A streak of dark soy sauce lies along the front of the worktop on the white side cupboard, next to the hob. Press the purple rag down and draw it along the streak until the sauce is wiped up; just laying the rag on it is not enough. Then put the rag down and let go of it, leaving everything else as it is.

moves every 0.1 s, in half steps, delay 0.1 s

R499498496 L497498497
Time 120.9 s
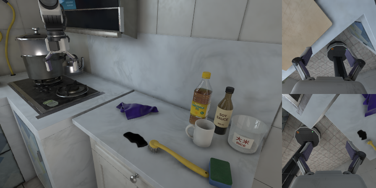C525 R417552419500600500600500507096e440462352 L225567467500600500600500507096e229467402

R499502496 L499502499
R499510496e494508508 L499512499e500522503
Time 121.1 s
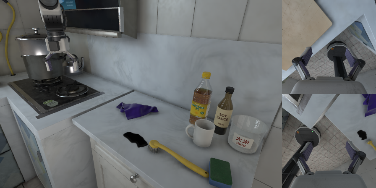C525 R417552419500600500600500507096e440462352 L225567467500600500600500507096e229467402

R497524497e494522508 L499526496e500536503
R497538497e493536507 L499540496e501548501
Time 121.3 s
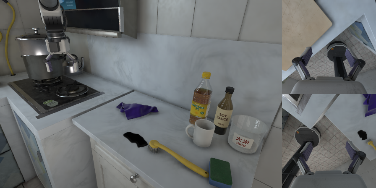C525 R417554419500600500600500507096e440465352 L225570467500600500600500507096e229470402

R497550497e496544510 L499550499e500558503
R500558497e495548513 L499560499e500564506
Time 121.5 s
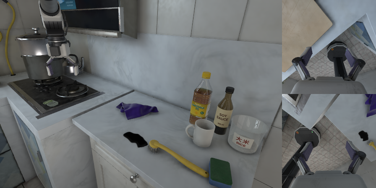C525 R417560419500600500600500507096e440470352 L225575467500600500600500507096e229475403

R499554496e496546510 L497556497e500560506
R499546496e496542507 L499548496e500554503
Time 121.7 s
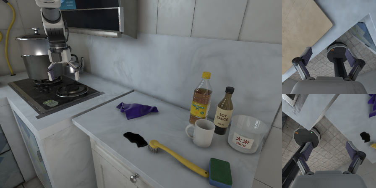C525 R417566419500600500600500507096e440475353 L225581467500600500600500507096e229480403

R499542496e496540507 L499542496e500552503
R499540496e496538507 L499542496e500552503
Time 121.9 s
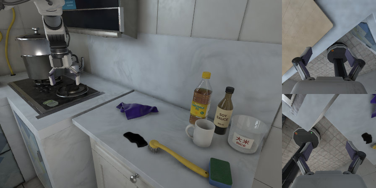C525 R417570419500600500600500507096e440479353 L225586467500600500600500507096e229485403

R499542496e494538508 L499544499e500552503
R497538497e496538507 L499542499e500550503
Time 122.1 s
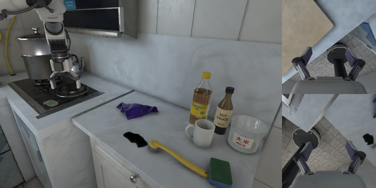C525 R417575419500600500600500507096e440484353 L225590467500600500600500507096e229489403

R499540499e496538507 L499540499e500550503
R500540497e496540507 L497542497e500550503
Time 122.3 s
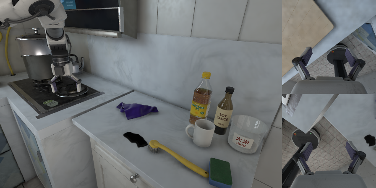C525 R417579419500600500600500507096e440488353 L225594467500600500600500507096e229494403

R499540496e496540507 L497540497e500550503
R499540496e496540507 L497542497e500552503
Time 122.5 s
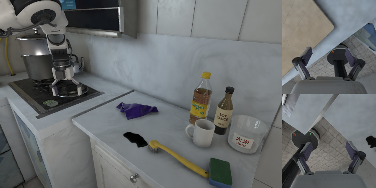C525 R417583419500600500600500507096e440492353 L225599467500600500600500507096e229498403

R499538496e494538506 L500538497e501548501
R499528496e494534503 L500530497e500542500
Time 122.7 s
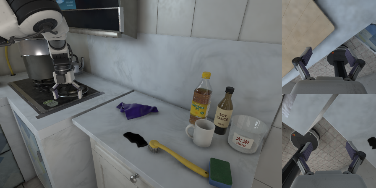C525 R417587419500600500600500507096e440497353 L225603467500600500600500507096e229502403

R497514497e494520503 L499514499e500528500
Re494504506 L497504497
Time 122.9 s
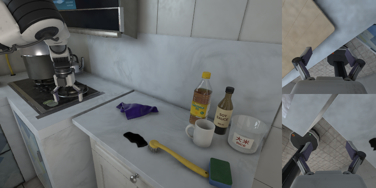C525 R417589419500600500600500507096e440500352 L225605467500600500600500507096e229505402

hold
hold
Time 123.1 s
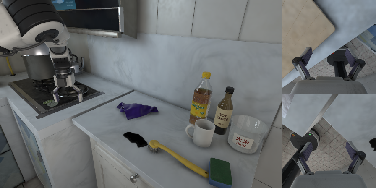C525 R417589419500600500600500507096e440500352 L225605467500600500600500507096e229505402

R500500497
hold
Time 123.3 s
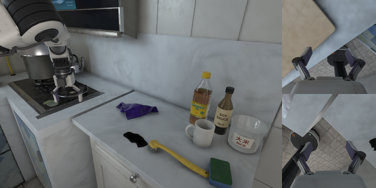C525 R417589419500600500600500507096e440500352 L225605467500600500600500507096e229505402

R507498499501502499500
R525498506504506499500
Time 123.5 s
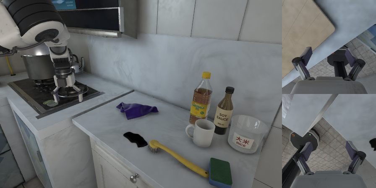C525 R417589419500600500600500507096e440500352 L225605467500600500600500507096e229505402

R548500515504512499497
R567502522506516497500
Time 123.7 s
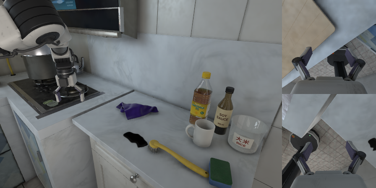C525 R422589421500600502600500503094e442503351 L225605467500600500600500507096e229505402

R574502523506518497496
R580502526507520496500
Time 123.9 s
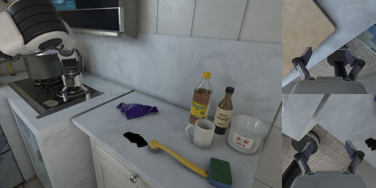C525 R429590424501600504600499497090e443506350 L225605467500600500600500507096e229505402

R581502528509522495500
R586502529510524493500
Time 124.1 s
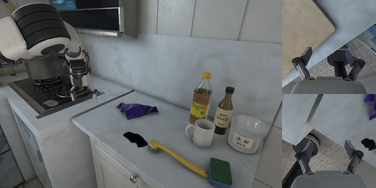C525 R437590427502600506599499490090e444507350 L225605467500600500600500507096e229505402

R588504532510526493495
R590506533511526495500
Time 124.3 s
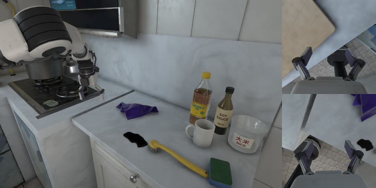C525 R446591430504600509598498481085e444508351 L225605467500600500600500507096e229505402

R585510532511526495500
R583512529511528495497
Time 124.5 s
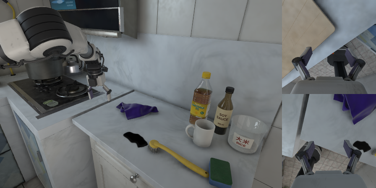C525 R455592434506599512596498473085e443509354 L225605467500600500600500507096e229505402

R579512527510528493495
R573512527510528493500
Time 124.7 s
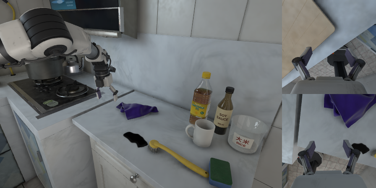C525 R463594437508599514593498463080e442509358 L225605467500600500600500507096e229505402

R566512526512528492497
R559514524513526493500
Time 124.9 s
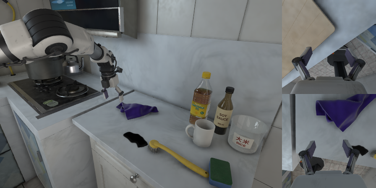C525 R470596440511598516589497455077e441510362 L225605467500600500600500507096e229505402

R553516521511524495500
R548518521510524496500
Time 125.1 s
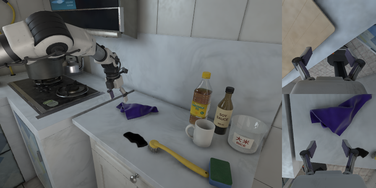C525 R475597442514597519585498447077e439511365 L225605467500600500600500507096e229505402

R543516519509524495496
R535514516509522495500
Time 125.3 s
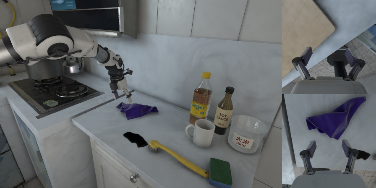C525 R480599444516597520580499440073e438513369 L225605467500600500600500507096e229505402

R527514513509518495500
R521512510507516496500
